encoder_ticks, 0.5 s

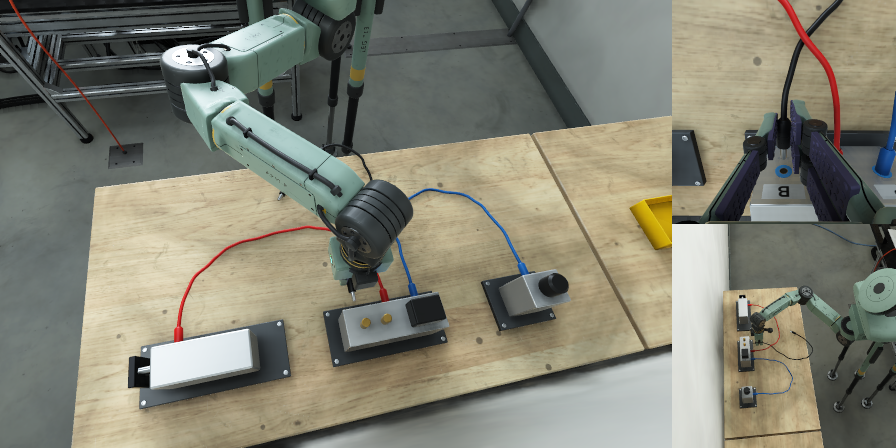R joints 51 104 -82 88 105 -98 39, 767 -47 72, -1 0 -100, 0 100 0, 12. Torso joints 570. Camera 928 -151 675, -40 15 -90, 20 98 7
2625,3234,1110,3052,3238,931,2497,12,570

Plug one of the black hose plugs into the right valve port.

2586,3230,1097,2986,3219,933,2466,0,570
